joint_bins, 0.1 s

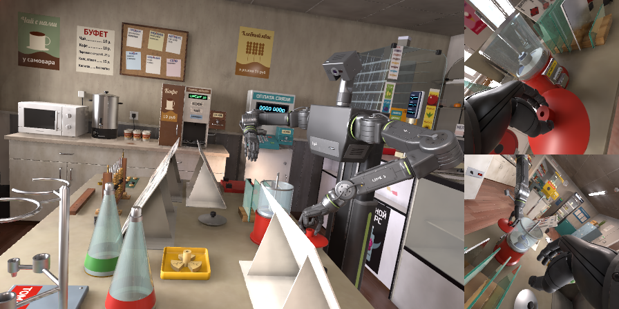R joints 77 59 -83 124 92 -42 -15, 432 -79 272, 8 20 -98, 26 94 21, 30, tips 13 18 104, 18 61 106, 4 60 105, -10 61 102, -23 62 92. L joints 79 83 -122 125 51 -20 13, 358 269 86, 0 0 -100, -70 71 -1, 21, tips 13 -20 104, 20 -53 105, 4 -54 106, -8 -33 49, -18 -33 44. Torso joints 762. Base. Camera 1070 1095 508, -41 -90 -17, -91 40 11

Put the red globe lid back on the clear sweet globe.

128 128 128 128 128 128 128 95 128 128 128 128 128 128 128 128 128 128 128 128 128 128 128 137 134 127 128 154 125 103 21 128 128 128 128 128 128 128 128 128 128 127 126 128 127 128 128 128 128 128
